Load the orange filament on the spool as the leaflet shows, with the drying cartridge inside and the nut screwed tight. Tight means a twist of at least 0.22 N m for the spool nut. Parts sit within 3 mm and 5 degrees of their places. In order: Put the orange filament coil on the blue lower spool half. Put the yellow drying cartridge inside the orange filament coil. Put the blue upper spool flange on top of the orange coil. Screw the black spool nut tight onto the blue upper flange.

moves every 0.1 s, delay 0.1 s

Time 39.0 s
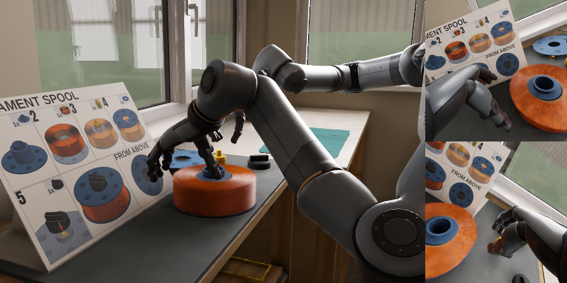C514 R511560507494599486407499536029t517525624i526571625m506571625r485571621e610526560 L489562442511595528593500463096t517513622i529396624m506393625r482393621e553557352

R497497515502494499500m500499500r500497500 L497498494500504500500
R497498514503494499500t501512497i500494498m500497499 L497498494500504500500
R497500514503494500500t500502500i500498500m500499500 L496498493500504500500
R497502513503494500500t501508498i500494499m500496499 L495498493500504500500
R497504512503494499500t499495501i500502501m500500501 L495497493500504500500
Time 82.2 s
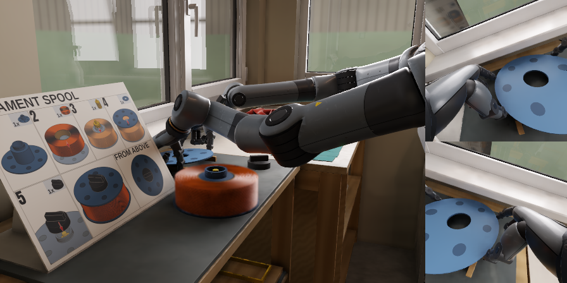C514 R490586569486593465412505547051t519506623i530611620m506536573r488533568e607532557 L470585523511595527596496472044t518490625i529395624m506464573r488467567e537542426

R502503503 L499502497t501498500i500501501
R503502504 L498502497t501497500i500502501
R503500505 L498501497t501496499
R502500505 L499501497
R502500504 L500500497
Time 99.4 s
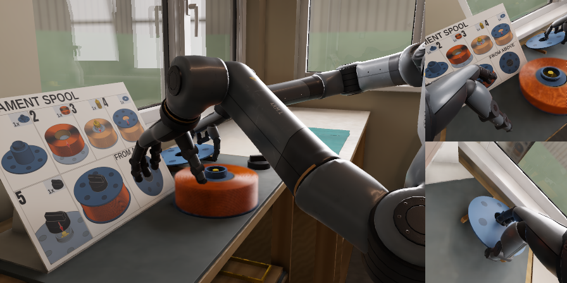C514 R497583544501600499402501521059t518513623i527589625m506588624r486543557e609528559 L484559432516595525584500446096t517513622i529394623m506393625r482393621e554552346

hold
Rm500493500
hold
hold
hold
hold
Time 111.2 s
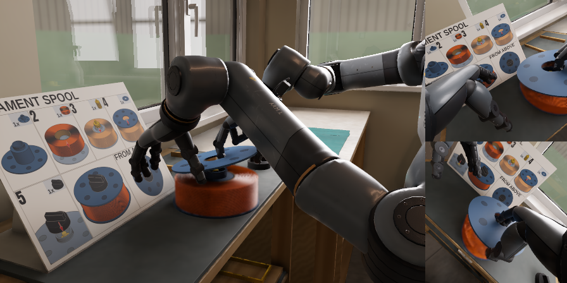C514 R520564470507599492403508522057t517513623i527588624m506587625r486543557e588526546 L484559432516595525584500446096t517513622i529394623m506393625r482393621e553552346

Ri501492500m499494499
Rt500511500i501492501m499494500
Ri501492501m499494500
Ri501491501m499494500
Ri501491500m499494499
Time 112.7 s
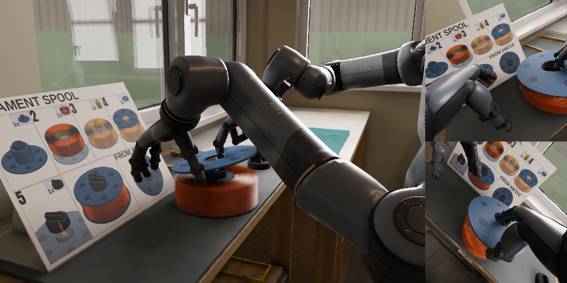C514 R520565470507599492403509522058t517513623i527588624m506587625r486543557e588526546 L484559432516595525584500446096t517513622i529394623m506393625r482393621e553552346

R500501500500500499500i501492500m498494500
R500502500501500499500i501492500m498494499
R499501500501500499500i501492500m498494499
R498501500500500498500i501492500m498494499
R499501501500500498500i501492501m498494500
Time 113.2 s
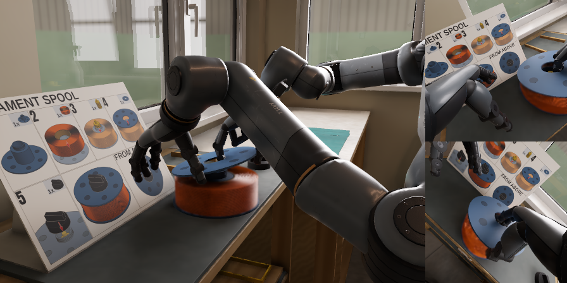C514 R519565470510599492403512522058t517513623i527588624m506587625r486543557e587526545 L484559432516595525584500446096t517513622i529394623m506393625r482393621e553552346

R499502501i501492501m498494500
R499501501500500499500i501492500m498494499
R500501501i501491500m498494500
R500500501i501491500m498494500
Ri501492500m498494499
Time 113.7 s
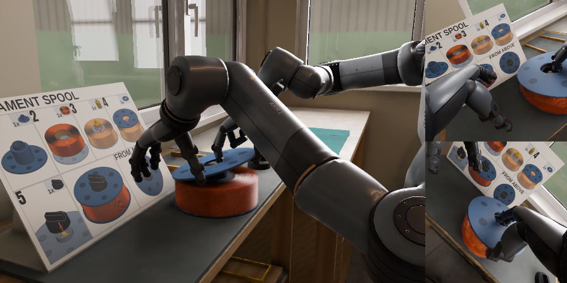C514 R519566470512599492403514522058t517513623i527588625m506587625r486543557e587526545 L484559432516595525584500446096t517513622i529394623m506393625r482393621e553552346

Ri501492500m498494499
Ri501492500m498494499
Ri501492500m498494499
Ri501492500m498494499
Ri501492500m498494499
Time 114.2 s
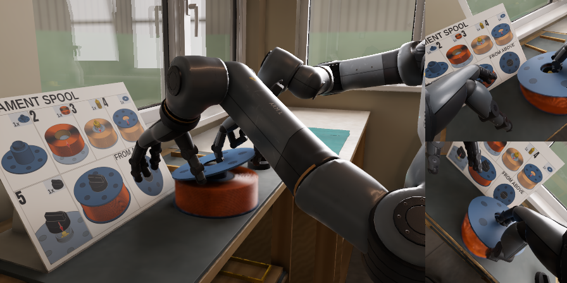C514 R519566470512599492403514522058t517513623i527588624m506587625r486543557e587526545 L484559432516595525584500446096t517513622i529394623m506393625r482393621e553552346

Ri501492500m498494500
Ri501492500m498494500
Rt502511499i501492500m498494500
Ri501492500m498494499
Ri501492500m498494499
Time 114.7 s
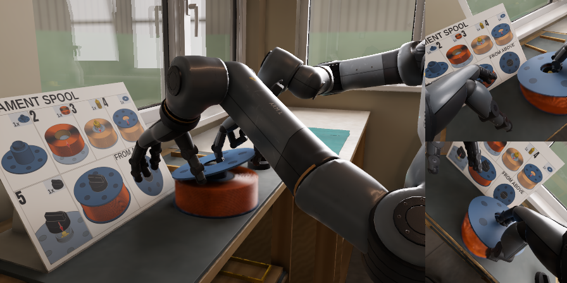C514 R519566470512599492403514522057t518513623i527588624m506587625r486543557e587526545 L484559432516595525584500446096t517513622i529394623m506393625r482393621e553552346

Ri501492500m498494499
Rt500511500i501492501m498495500
Ri502492501m498495500
Ri502492500m498495500
Ri501492500m498494500
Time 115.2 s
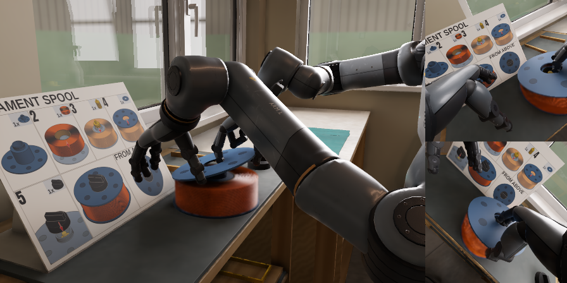C514 R519566470512599492403514522058t517513623i527588625m506587625r486543557e587526545 L484559432516595525584500446096t517513622i529394623m506393625r482393621e553552346

Rt501512499i502492500m498494500
Ri502492500m498494499
Ri502492500m498494499
Ri502492500m498494499
Ri502492500m498494499
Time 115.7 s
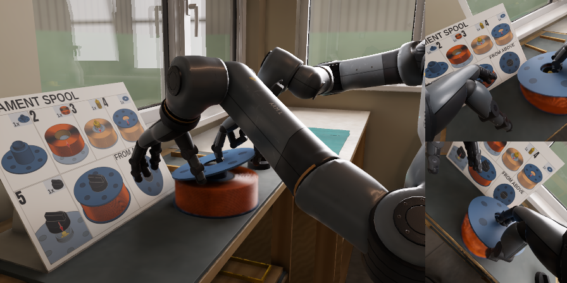C514 R519566470512599492403514522057t517513623i527588624m506587625r486543557e587526545 L484559432516595525584500446096t517513622i529394623m506393625r482393621e553552346

Ri502492500m498494499
Ri502492500m498494499
Ri502492500m498495500
Ri502492500m498495500
Ri502492500m498494500
Ri502492500m498494499
R500500500500500499500i502492500m498494499
R500500499i502492500m498494499
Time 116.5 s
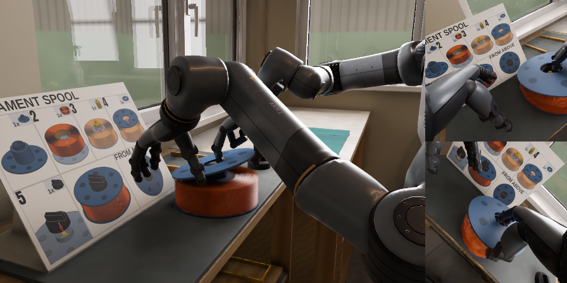C514 R519566470513599492403514522057t517513623i527588624m506587625r486543557e587526545 L484559432516595525584500446096t517513622i529394623m506393625r482393621e553552346

Ri502492501m498494500
R500500499500500499500i502492501m498494500
R500500500499500499500i502491501m498494500
Ri502491500m498494500
Ri502491500m498494500
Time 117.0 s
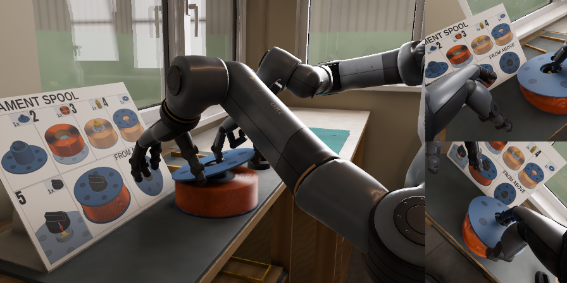C514 R519566470514599492404516522058t517513623i527589625m506587625r486543557e587526545 L484559432516595525584500446096t517513622i529394623m506393625r482393621e553552346

Ri502491500m498494500
Rt500511499i502492500m498494499
Ri502492500m498494499
Ri502492500m498495499
Ri502492500m498495500
Ri502492500m498495500
Ri502492500m498495500
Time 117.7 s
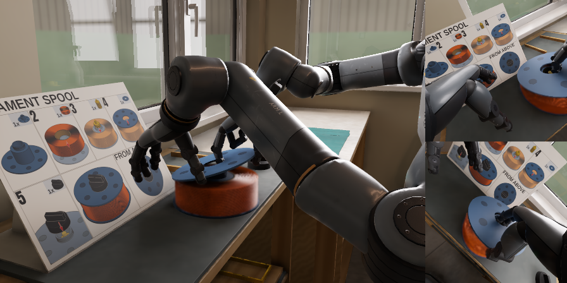C514 R519566470514599492404516522057t517513623i527588624m506587624r486543557e587526545 L484559432516595525584500446096t517513622i529394623m506393625r482393621e553552346

Ri502492500m498495500
Ri502492501m498495500
Ri502492501m498495500
Rt501511500i502492501m498495500
Rt499491501i500500499m500499500
Rt499494501m500499500
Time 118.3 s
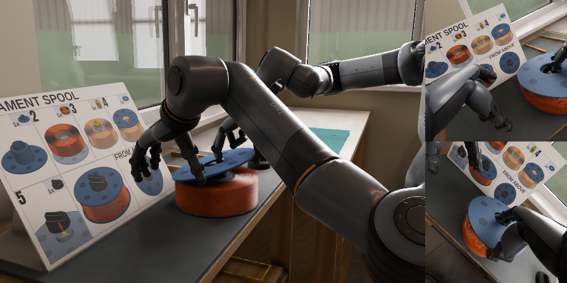C514 R519566470514599492404516522058t517513623i527589625m506587625r486543557e587526545 L484559432516595525584500446096t517513622i529394623m506393625r482393621e553552346

Rt499495501m500500499
Rt499497501m500501500
Rt499499501i500499501
Rt499498501m500500501
Rt499495500
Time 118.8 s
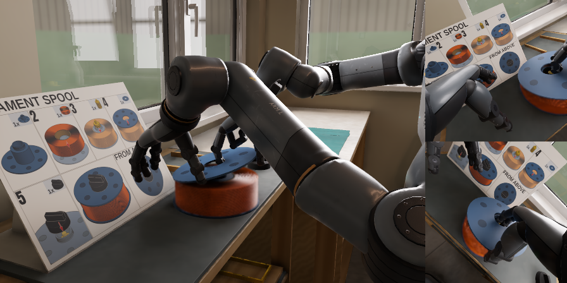C514 R519566470514599492404516522068t515504625i527589624m506587624r486543557e587526545 L484559432516595525584500446096t517513622i529394623m506393625r482393621e553552346

hold
hold
Rt498487496
Rt498489497
R500501500t499492498
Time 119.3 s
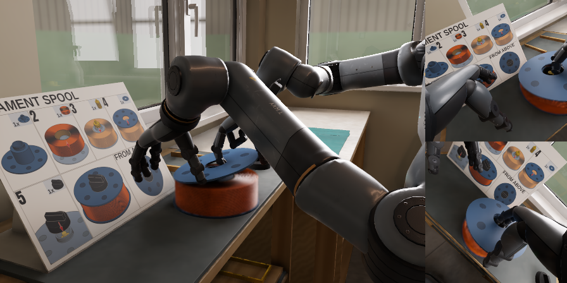C514 R519566470514599492404516522080t513490622i527588625m506587625r486543557e587526545 L484559432516595525584500446096t517513622i529394623m506393625r482393621e553552346

hold
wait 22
R500500499
R500499499500500500500
R501497500501501502500
R501495501502502503500
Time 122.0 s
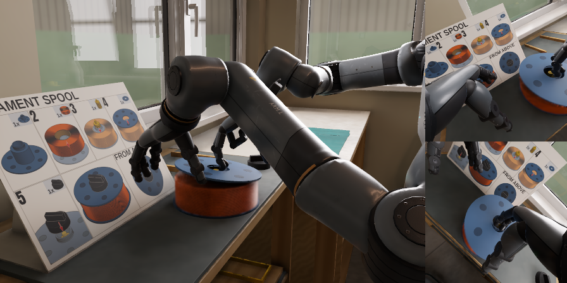C514 R519566470513599492404514522082t513489622i527588625m506587625r486543557e587526544 L484559432516595525584500446096t517513622i529394623m506393625r482393621e553552346

R502494502502503504500
R502494504502503504500
R502494507502504505500t500499500
R502494508503504506500
R503496510504505506500
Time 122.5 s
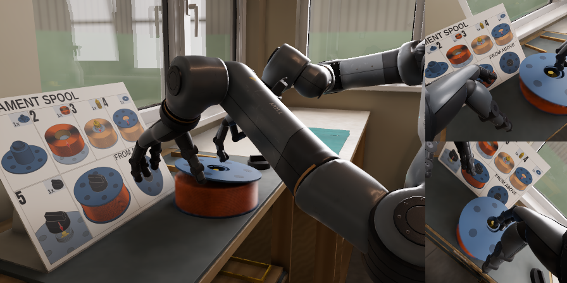C514 R520563473504600496404505529082t513488622i527588625m506587625r486543557e588525546 L484559432516595525584500446096t517513622i529394623m506393625r482393621e553552346

R503497513504505506500
R503499515503505507500
R504500516503505507500
R504502516504505507500e509497508
R504502516504505507500
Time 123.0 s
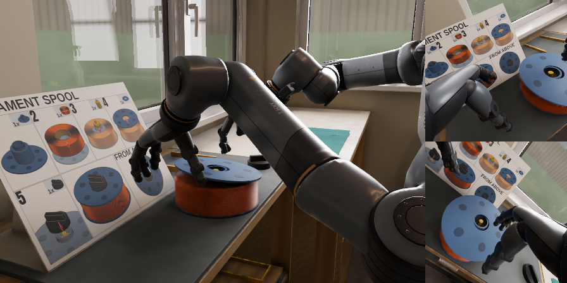C514 R521562481491600503408491538083t513488622i527588625m506587625r486543557e593525550 L484559432516595525584500446096t517513622i529394623m506393625r482393621e553552346

R503504514504505506500
R502507513504505506500
R501509511503505506500
R501509509503504506500
R501508506503504505500
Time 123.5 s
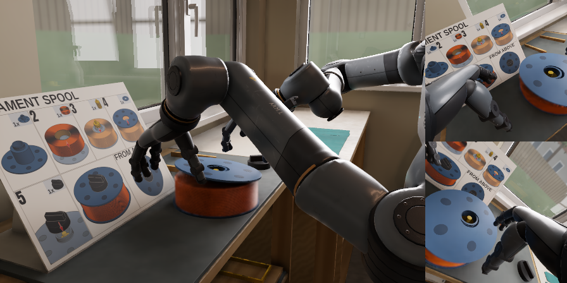C514 R521566488480597510413477545083t513488622i527588625m506587625r486543557e596527552 L484559432516595525584500446096t517513622i529394623m506393625r482393621e553552346

R501508504503503505500
R500508502502503504500
R500507501502502503500
R500505500501502502500
R499503500501501502500
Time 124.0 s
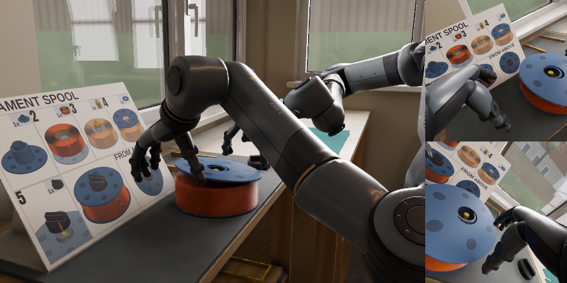C514 R521569489474595515417470548083t513488622i527588625m506587625r486543557e596529551 L484559432516595525584500446096t517513622i529394623m506393625r482393621e553552346

R498502500
R497501499
R496500499
R496500499
R497500498
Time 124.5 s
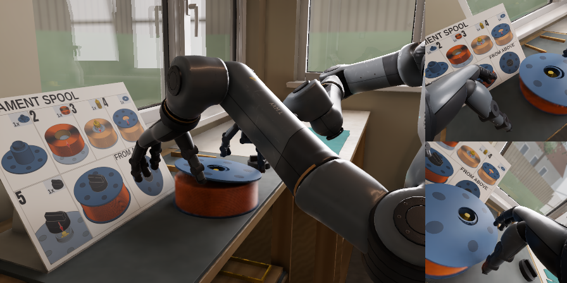C514 R519570489473595515418469548083t513488622i527588625m506587625r486543557e595530550 L484559432516595525584500446096t517513622i529394623m506393625r482393621e553552346

R498500498
R498500499
R497500499
hold
R498500499
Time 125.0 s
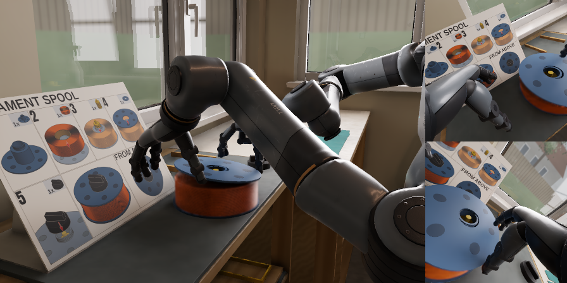C514 R518570488473595515418469548083t513488622i527588625m506587625r486543557e594530549 L484559432516595525584500446096t517513622i529394623m506393625r482393621e553552346

hold
R499500499
hold
hold
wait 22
Rt504507502i501510500m500512500r500498510
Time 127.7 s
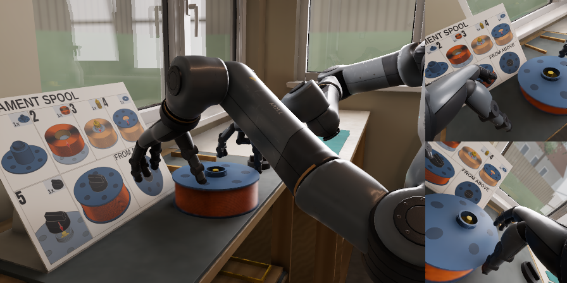C514 R517570488473595515418469548083t513488622i527588625m506587625r486543557e593530549 L484559432516595525584500446096t517513622i529394623m506393625r482393621e553552346

R501499501500499499500i501511500
R503499502500497499500t504506502r500498507
R504498503500495499500t503504501m500504499r500500502
R506498505500494499500t503504501e511491510
R506498506500493498500t501501500
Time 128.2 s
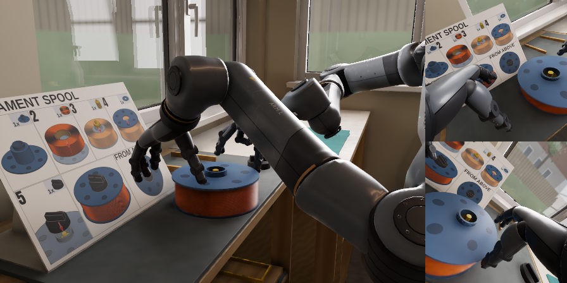C514 R519570489474595514414470542087t517495624i528599625m506599625r487540566e597528552 L484559432516595525584500446096t517513622i529394623m506393625r482393621e554552346

R507498508500491498500t500499500
R508498510500490497500t499499500
R509497514500489497500t499499500
R510496516500488497500
R511496519501487497500
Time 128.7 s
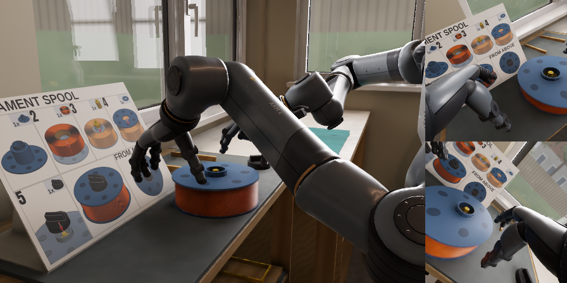C514 R523569494476597510407474527088t517494624i528599625m506600624r487540566e606523558 L484559432517595525584500446096t517513622i529394623m506393625r482393621e554552346

R511497521501486496500
R511496525500486496500
R511497528500485496500e542472510 Le500500500
R510499530500485496500e540470506
R509500530500485496500e537474503
